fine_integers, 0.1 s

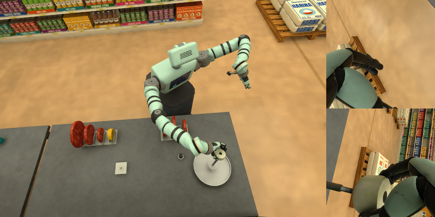R 736 -172 1092, 63 14 -77, -22 98 0, 51, tips 13 9 105, 20 75 107, 5 71 105. L 437 344 1037, -28 53 -80, -93 6 36, 75, tips 13 4 104, 20 -83 106, 5 -83 105. Base. Camera 822 -526 2051, -46 23 -86, 55 83 -6
73568,-17215,109181,-2746,24307,952,5118,1317,888,10468,1968,7470,10714,498,7062,10536,43721,34446,103743,-18458,21785,9246,7467,1286,422,10448,1950,-8310,10565,550,-8300,10531,0,0,0

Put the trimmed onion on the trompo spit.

73731,-17198,108565,-2829,24755,813,3610,1207,2309,10341,1966,7433,10718,560,5685,10245,43721,34442,103745,-18458,21786,9246,7469,1239,520,10462,1946,-8307,10566,549,-8290,10531,-6,3,6
